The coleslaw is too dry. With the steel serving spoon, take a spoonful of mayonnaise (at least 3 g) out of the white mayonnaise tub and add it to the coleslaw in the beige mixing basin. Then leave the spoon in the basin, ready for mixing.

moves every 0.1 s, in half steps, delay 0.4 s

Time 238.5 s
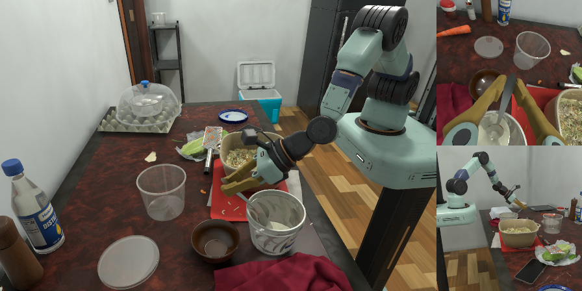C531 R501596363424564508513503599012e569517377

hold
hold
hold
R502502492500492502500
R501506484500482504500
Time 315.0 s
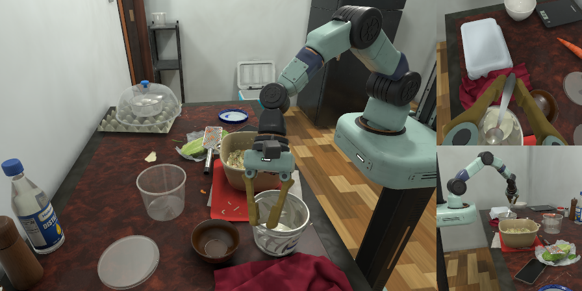C531 R516592332485576437410516540013e562517387

R471508525504536504500
R475508529504536504500
R477506531504536504500
R477506533502536506500
R481506533502536506500
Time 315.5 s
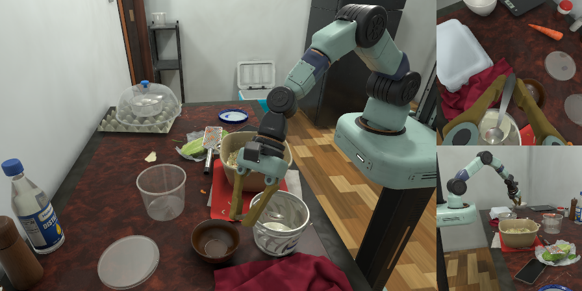C531 R506594337464578449428511568013e564517385

R485506535504536506500
R489504536502536508500
R493502536502536508500
R495500536502534510500
R497500536502534512500
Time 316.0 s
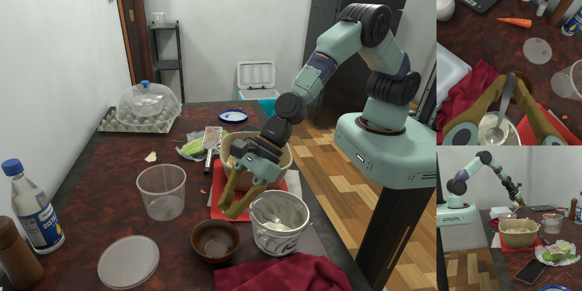C531 R500596345446577466454507589013e565516384

R501498534503534514500
R505498534503534514500
R511496532503532516500
R515494527505530518500
R513494522505524518500
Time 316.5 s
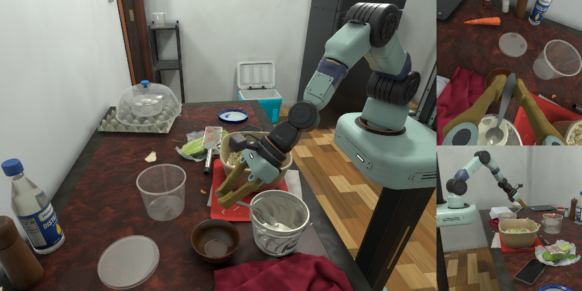C531 R498596354432573487484503599013e567516381

R511496514503518514500
R506498506
hold
R500500502
hold
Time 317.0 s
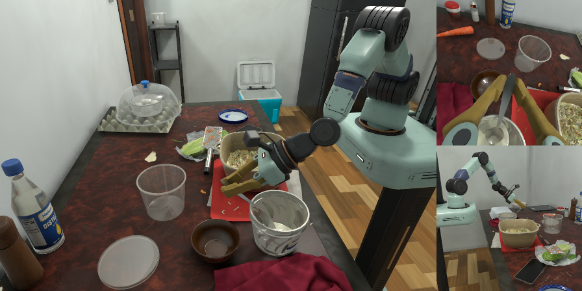C531 R501594362421560511513500599013e570518375

hold
hold
hold
hold
hold
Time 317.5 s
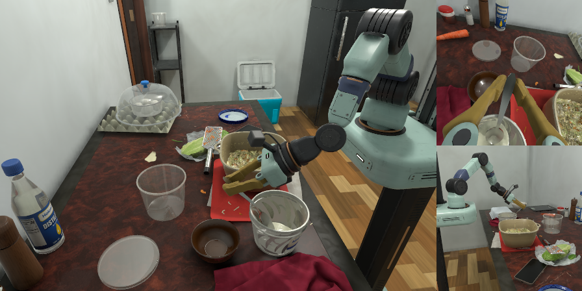C531 R501594362420559513516500599013e570518375

hold
hold
hold
hold
hold
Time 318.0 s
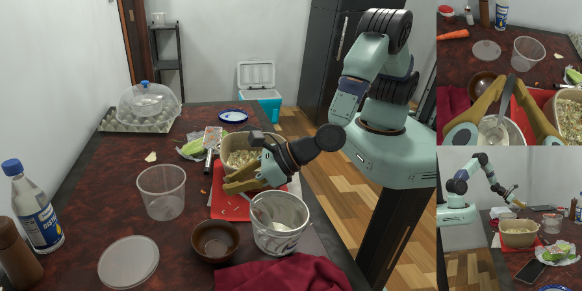C531 R501594362420559513516500599013e570518375

R506496498500498512500
R510492498503496522500
R514492495503496526500
R514494495501496526500
R516500495501496524500
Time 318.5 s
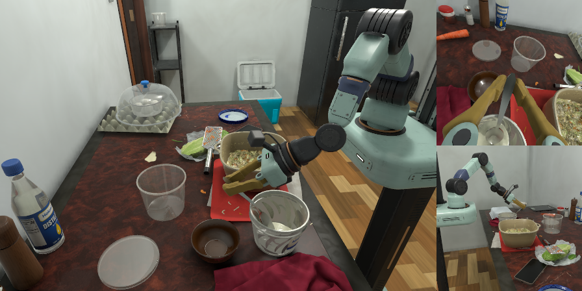C531 R501594362420559513516500599013e570518375

R514506497503498518500
R506516500500500498500
R496522502497502476500
R494526502497502466500
R494526500495500468500
